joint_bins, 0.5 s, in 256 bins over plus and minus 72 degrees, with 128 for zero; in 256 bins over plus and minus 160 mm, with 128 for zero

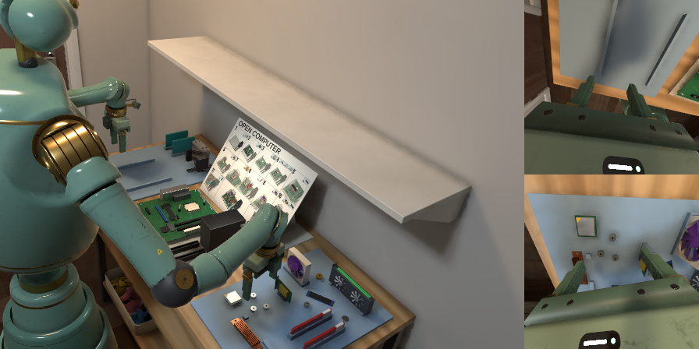R joints 22 47 -19 92 88 -116 -48, 428 -413 82, 0 0 -100, 98 20 0, 99. L joints 17 48 -15 112 100 -133 76, 384 360 131, 0 0 -100, 0 -100 0, 58. Torso joints 389. Base. Camera -188 -1030 964, 58 62 -53, 78 -62 11

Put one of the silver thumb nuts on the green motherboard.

128 127 125 127 126 131 95 174 128 128 128 128 128 128 128 134 128 128 128 128
